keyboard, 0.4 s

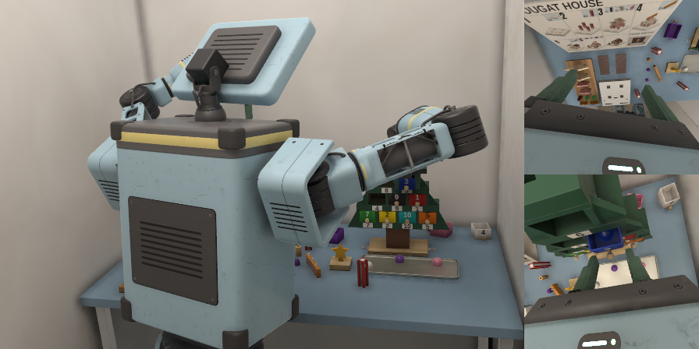R 377 527 1561, 14 85 51, 96 0 -28, 46. L -120 350 1783, 0 100 0, 83 0 -55, 110. Base. Camera 765, -2 28 96, 100 8 0

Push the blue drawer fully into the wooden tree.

R> x10
